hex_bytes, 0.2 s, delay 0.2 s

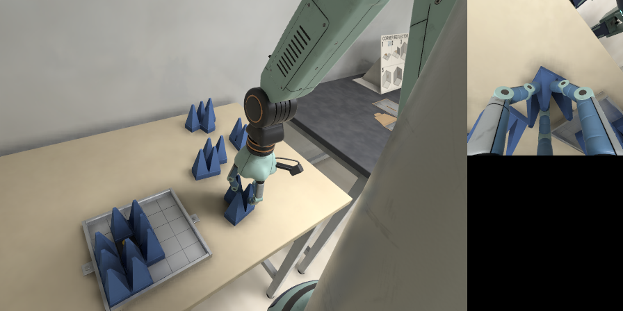R 97 468 400, 1 100 1, -69 1 -72, 20, tips 0 -17 146, 16 8 147, -16 8 146. Base. Camera 538, 8 65 75, 99 -13 0

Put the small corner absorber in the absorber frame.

80A7F86FD800800800FA8800800800800800800800800800800800800
